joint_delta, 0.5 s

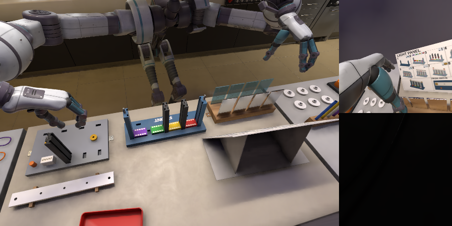R joints -18 116 61 57 141 -101 -85, 714 -614 221, 1 5 -100, 13 99 5, 32, tips 21 32 153, 30 84 154, 6 85 154. L joints 125 47 -56 111 55 -99 66, 790 200 281, 23 -8 -97, -95 -24 -20, 119, tips 21 14 152, 30 -130 154, 6 -130 154. Torso joints 280. Camera 1136 -459 669, -57 27 -78, 41 91 2

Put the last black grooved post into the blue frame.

R463507488386491447401499t500500500i500501500
